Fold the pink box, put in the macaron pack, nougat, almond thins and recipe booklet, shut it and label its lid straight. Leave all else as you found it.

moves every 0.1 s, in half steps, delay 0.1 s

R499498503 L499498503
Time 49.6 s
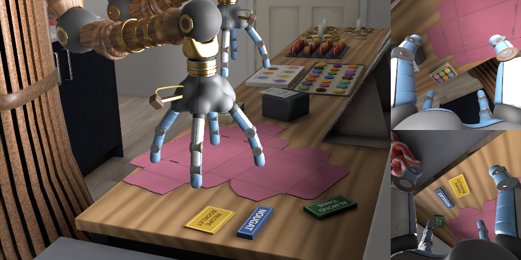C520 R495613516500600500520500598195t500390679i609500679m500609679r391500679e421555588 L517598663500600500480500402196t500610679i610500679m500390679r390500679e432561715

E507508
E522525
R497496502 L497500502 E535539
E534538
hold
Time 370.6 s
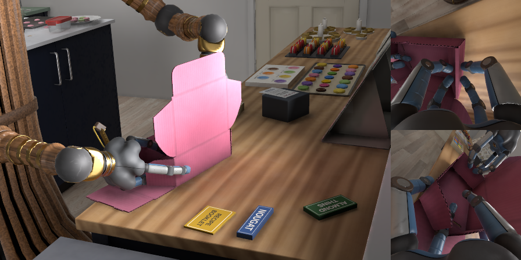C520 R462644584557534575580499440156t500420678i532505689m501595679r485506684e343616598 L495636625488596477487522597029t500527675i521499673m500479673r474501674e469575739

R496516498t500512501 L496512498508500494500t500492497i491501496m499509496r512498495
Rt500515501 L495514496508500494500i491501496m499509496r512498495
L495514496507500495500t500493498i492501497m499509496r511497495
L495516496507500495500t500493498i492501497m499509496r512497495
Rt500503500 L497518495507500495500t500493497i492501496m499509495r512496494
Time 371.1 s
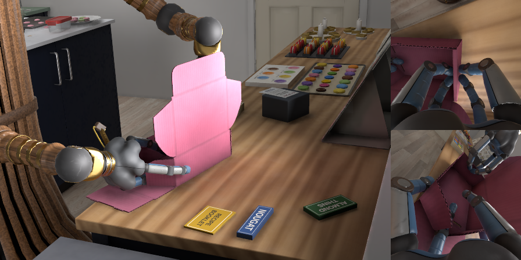C520 R462644584557534575580499440155t500421679i532505689m501595679r485507684e343616598 L496638626493598483487516598015t500520673i514499670m501486670r481503672e471574737

Rt500504499 L497520495507500495500t500495498i493502497m498508497r510496496
Rt500506499 L499498498498500501500t500501501i500503501m497500501r501495500
Rt500509499 Li500502500m498500501r500497500
Rt500512500
Rt500515500 Lt500497500i496502499m498504499r504497499
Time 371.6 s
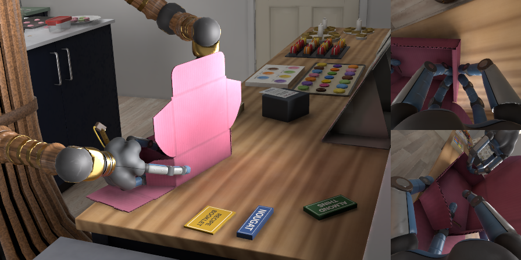C520 R462644583557534575580499440155t500420678i532505689m501595679r486506684e343616598 L496639626495599485487514598015t500520674i515498672m502486672r483503672e471574736

hold
hold
L498504497t500499500i500502500m498500500r500497500
L498506497502500499500t500502501i503502502m498497502r497498502
L498510497505500497500t500504502i505502503m498495503r494498503
L498512497507500495500t500505502i506501503m498494503r493498504
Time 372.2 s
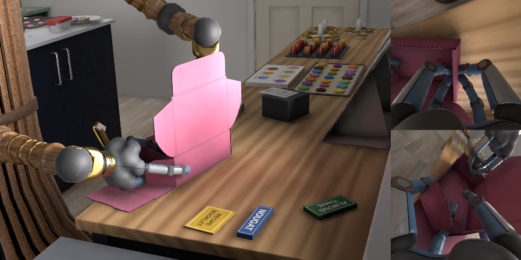C520 R462644584557534575580499440155t500421678i532505689m501595679r486507684e343616598 L496639626495599486488514598015t500520675i515498673m502485673r483503673e471573736

L498512497507500495500t500504502i505500502m499494502r493499503
L499510498507500495500t500503502i505500502m499495502r495500502
L500510500505500494500t500503502r497499502
L501508502505498494500t500501501i502502502r499499501
L500506500t500502501i505502503m499495503r498499502
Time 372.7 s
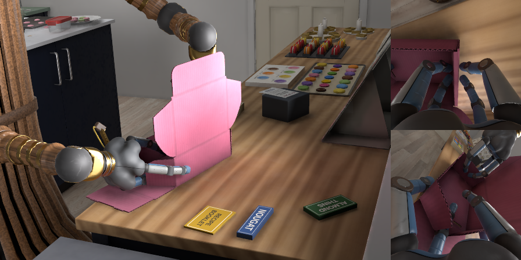C520 R462644584557534575580499440155t500421678i532505689m501595679r486507684e343616599 L496642626500600491488509599030t500526678i523498677m501477677r474501677e472573733

L499500498500500500500i506502502m498494503
Lm498494502
Li503501500
Li502501500
Li501501500
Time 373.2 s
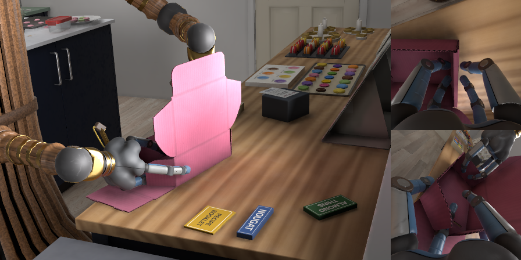C520 R462644584557534575580499440155t500421678i532505689m501595679r486507684e343616599 L496642626501600492488508599038t500528679i529500679m500470680r472500679e472573732

Li500501500m499500500
Li499501500m499501500
L498502501502500499500i498501500
L498504501m499502500
L498504501502500499500m500502499
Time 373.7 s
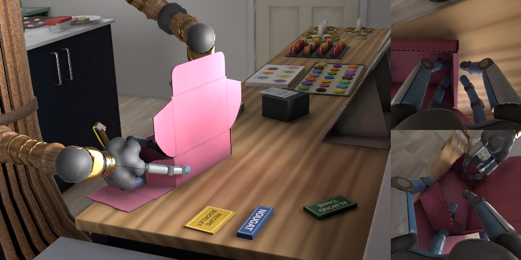C520 R462644584557534575580499440155t500421678i532505689m501595679r486507684e343616599 L496643626501600493488507599039t500528679i529500679m499470680r472500679e472573732

Li498501500m500502499
Lm500503499
Li498501499
hold
Lm500502499
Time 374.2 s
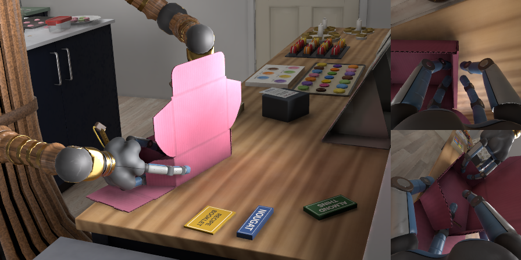C520 R462644584557534575580499440155t500421678i532505689m501595679r486507684e343616599 L496643626501600493488507599037t500528679i528500679m499472679r472500679e472573732

L500500500
L501500502
Lm501502499
L503502500
L503502500
L502502503
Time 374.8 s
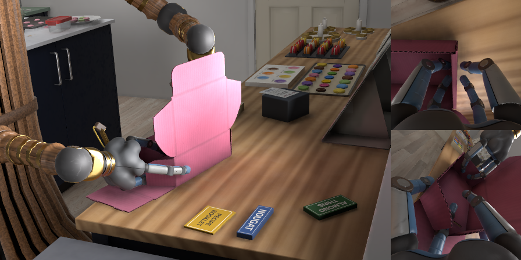C520 R462644584557534575580499440155t500421678i532505689m501595679r486507684e343616599 L496643627501600493488507599036t500528679i528500679m500472679r472500679e472573732

L502502503
L503502505
Li498501499m498502500
L505502504502500499500
L506502505i497502499m497503499
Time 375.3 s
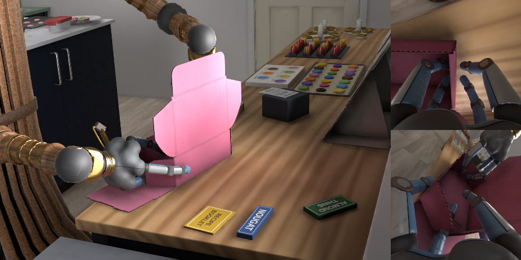C520 R462644584557534575580499440155t500421678i532505689m501595679r486507684e343616599 L497643627501600493488507599037t500528679i530499679m502471679r472500679e472573733

hold
L505504507i495502498
Li495503498m496503499
L507504507i494503498m495504499
L500500500i494504498m495504498
L499500498m494505498
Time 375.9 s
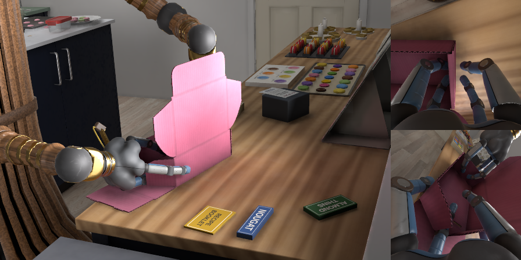C520 R462644584557534575580499440155t500421678i532505689m501595679r486507684e343616599 L497643627501600493488507599038t500528679i530498679m502471679r472500679e472573733

Li494504498
L502500503500500500500i494503498
hold
L504500502i495503498
hold
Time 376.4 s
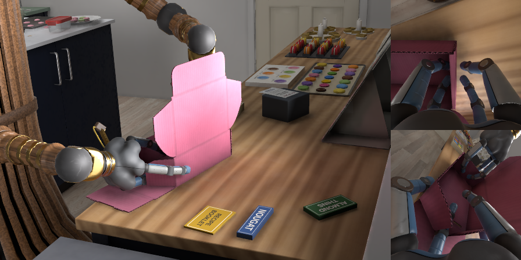C520 R462644584557534575580499440155t500421678i532505689m501595679r486507684e343616599 L497643627501600493488507599036t500528679i528500679m500472679r472500679e472573733

L506502505
hold
L507502507
L507504507
hold
Li494504497m495504498
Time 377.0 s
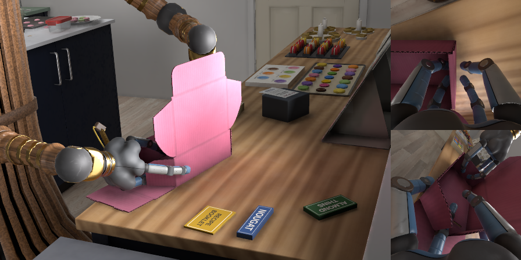C520 R462644584557534575580499440155t500421679i532505689m501595679r486507684e343616599 L497644627501600493489507599037t500528679i528499679m501472679r472500679e472573733

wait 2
L507504507
L507504510
L507504510
L509506509i494505498m495505499
L509506509
hold
Lm494506499
Li493506498
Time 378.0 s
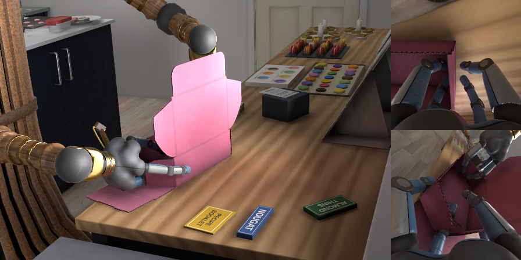C520 R462644584557534575580499440155t500421679i532505689m501595679r486507684e343616598 L497644627501600492489508599037t500528679i529499679m501472679r472500679e471573733

hold
L508508511m494506498
L509508513503498498500
L511508512m493506497
L511508512i492507497
hold
L511508512m493507497
Li492508497
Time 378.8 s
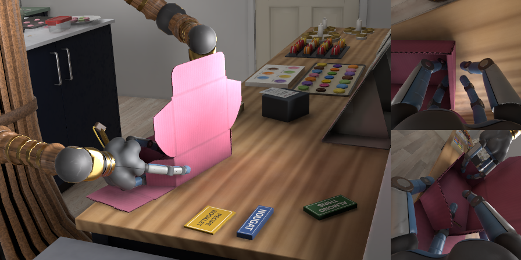C520 R462644584557534575580499440155t500421679i532505689m501595679r486507684e343616598 L497644628501600492488508599037t500528679i529499679m501471679r472500679e471573734

Lm492507497
Lm492508497
L512508514
hold
L512510514i491509497
L512508514m492508497
Li491508496
hold
Li491509496
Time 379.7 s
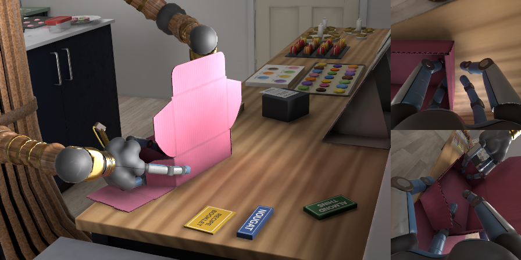C520 R462644584557534575580499440155t500421679i532505689m501595679r486507684e343616598 L498644628501600492488508599037t500528679i528499679m500471679r472500679e471574734

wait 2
L512508514m492509497
L513508515
hold
L513508518m491509496
hold
Li491510496m491510496
L513508515i490511496
hold
Lm491511496
L514508517i490512495m490511495
L515508519m490512495
L515510521
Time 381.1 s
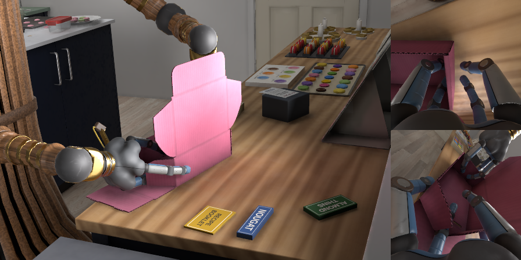C520 R462644584557534575580499440155t500421679i532505689m501595679r486507684e343616598 L498644628501600492488508599038t500528679i529499679m501471679r472500679e471574735

L515510521
Lm490512495
Li490513496
Lm490513495
hold
Li489513495m490513494
L514508520i489514495
L515508521
L515510521m489514494
L518510522
Li488515495
Lm489515494
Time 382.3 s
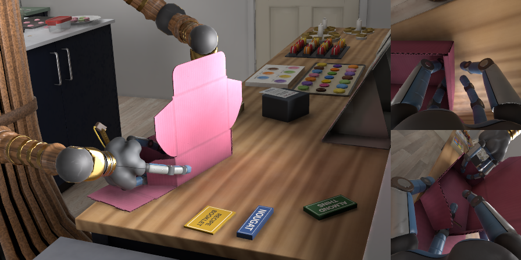C520 R463644584557533575580499440155t500422679i532505689m501596679r486508684e343616599 L498644629501600492489508599038t500528679i529499679m501471679r472500679e471574735

hold
Li488516494m489515493
Lm489516493
L518512522i487516494
Lm488516493
L518514522
L518516522i487517494
Lm488517493
hold
Li487517494m488517493
Lm488517492
hold
L516518523i487517494
L516520523
Li487517494
L517522525
hold
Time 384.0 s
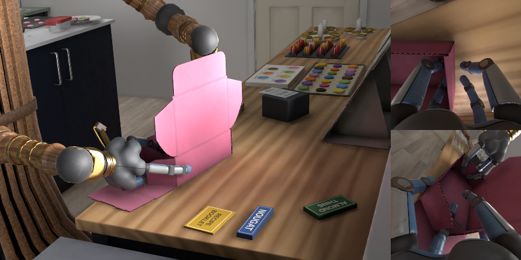C520 R463644584557533575580499440155t500422679i532505689m501596679r486508684e343616598 L498645629500600491489509599036t500528679i528500678m500472678r472500679e470574735

hold
Li488517495m488516493
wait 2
L517520525
L517522525i488518495
L517524525
L517524525
L519522523
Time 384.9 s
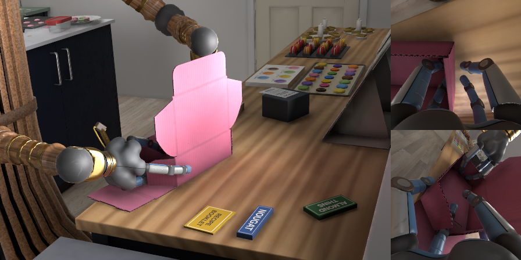C520 R463644584557533575580499440155t500422679i532505689m501596679r486508684e343616598 L498646629500600491489509599036t500528679i527500679m500472678r472500679e470575735

Li489518495
Lm488515494
hold
Lt500502500i492517495m488512494r498500500
L518518522t500508500i498517496m488505495r492500500
L517518520t500513500i506517496m488497496r487500500
L513514515t500517500i514517497m488489497r483500500
L509510509t500517500i521517498m487481499r483500500
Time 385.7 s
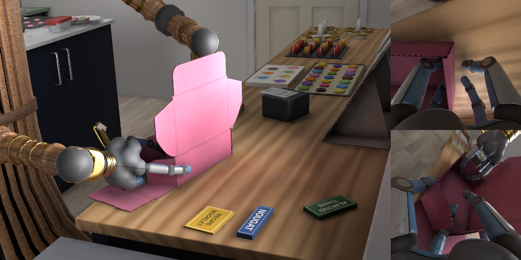C520 R463644584557533575580499440155t500422679i532505689m501596679r486508684e343616598 L498647629500600492488508599045t500535679i530500677m501471676r466500679e470575735

L503502500t500511500i519514498m487482499
Rt500502500 L495494496i516513499m491485500
Rt500503501 L490490492i513507500m493489500
Rt500506501 L487488492i510503500m502493501
Rt500511501 L486488490i506498501m509500503
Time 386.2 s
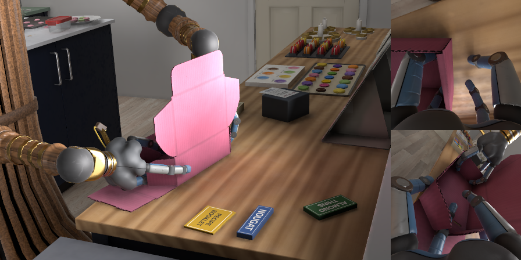C520 R463644584556533576581499441156t500418679i532505689m502594679r486506684e344616598 L499647629501600494487507599085t500552679i553515676m488447676r449500679e470575733

Rt500516500 L488490489i503497501m511503503e508492490
Rt500519500 L489492488i501496502m509504502
L490492490i500495502
L491494491502500499500i499495502
Rt500503499 L495494493i498496501
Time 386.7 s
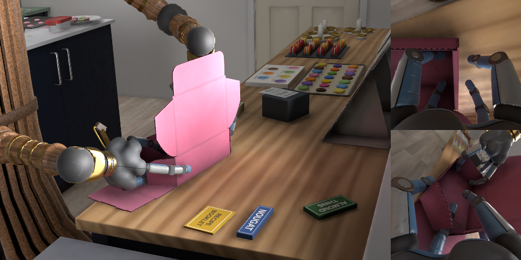C520 R462644584556534576581499441154t500421679i532505689m501595679r486507684e343616598 L496644626502600494487506599085t500552679i557509678m500448679r449500679e472573731

Rt500504499 Li496495500
Rt500505498 L499500498i496494500
Rt500509499 Li496495500
Rt500512499
Rt500515500
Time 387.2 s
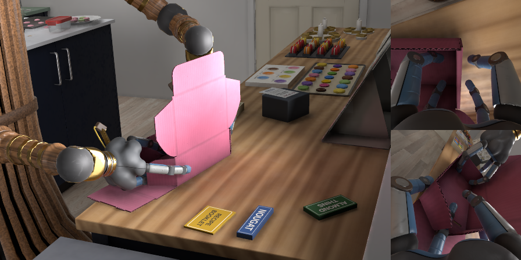C520 R463644584556534575580499440155t500420678i532505689m501594679r486506684e343616598 L496644625502600494487506599084t500552679i553501679m500448679r449500679e472573730

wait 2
Rt500503501
Rt500505502
Rt500507502
Rt500511502
Rt500514501
Rt500516499 L497496500t500494500i494500500m500506500r506500500
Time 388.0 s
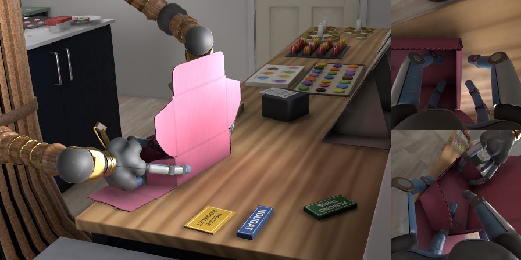C520 R463644584556533576581499441155t500420680i532505689m501595679r486506684e343616598 L496644625502600494487506599084t500552679i552500679m500448679r449500679e472573730

L497488500t500488500i488500500m500511500r512500500
L500478500t500487500i488500500m500512500r513500500
Rt500502499 L501470502t500496499i495500499m500505499r506500499
Rt500503498 L500462500501502502500t500486495i480500493m500520493r520500492
Rt500505498 L499458498t500498500i497500500m500503500r502500500
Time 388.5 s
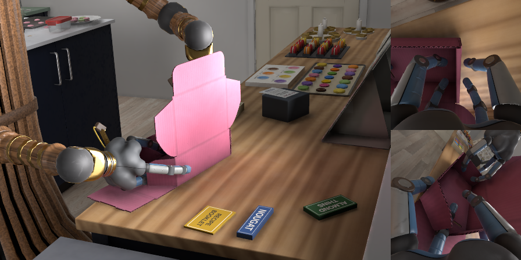C520 R462644584556534576581499441155t500421679i532505689m501595679r486507684e343616598 L496639626502600494487506599061t500539679i541500679m500459679r460500679e473572731

Rt500509498 L499460498t500491497i488500496m500511496r512500496
Rt500512499 L498462501501500502500t500505502i507500503m500494503r493500503
Rt500515500 L500468503r494500502e513482501
L500476500i507500503m500494503
L500486500t500502501
